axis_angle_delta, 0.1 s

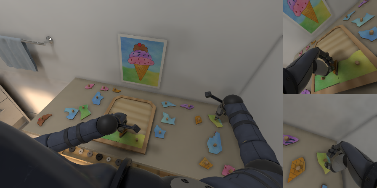R 646 -487 48, -1 0 -100, 91 -42 0, 22, tips 15 28 125, 24 65 125, 6 65 125, -10 40 66, -21 39 60. L 424 0 43, 2 2 -100, -100 -9 -3, 3, tips 15 -36 125, 24 -56 125, 6 -53 126, -10 -43 58, -21 -41 52. Base. Camera 62 -170 656, 71 16 -68, 25 -97 4

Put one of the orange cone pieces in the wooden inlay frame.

right position: 0.0 0.0 0.0; gripper: 2.2; thumb: 0.0 -0.1 0.0; index: 0.0 0.0 0.0; middle: 0.0 0.0 0.0; ring: 0.0 0.0 0.0; little: 0.0 0.0 0.0
left position: -0.2 -0.1 -0.1; rotation: -0.17 0.17 0.97 1.0; gripper: 0.0; thumb: 0.0 -0.6 -0.2; index: -0.1 0.3 -0.1; middle: 0.0 0.3 -0.1; ring: 0.0 0.0 0.0; little: 0.0 0.0 0.0
base: 0.0 0.0 0.0
